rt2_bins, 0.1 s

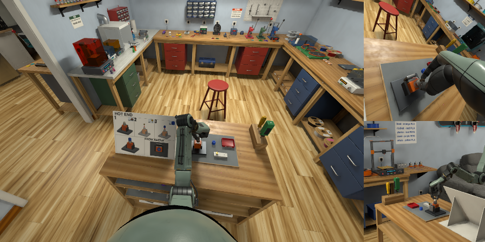R 657 -221 137, 0 0 -100, 37 -93 0, 1, tips 20 42 148, 22 70 150, 8 53 82, -13 48 73. Base. Camera 110 -14 865, 69 -12 -71, -17 -98 0

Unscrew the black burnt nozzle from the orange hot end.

0 128 128 128 128 128 150 254 128 128 128 128 128 128 128 128 128 128 128 128 128 128 128
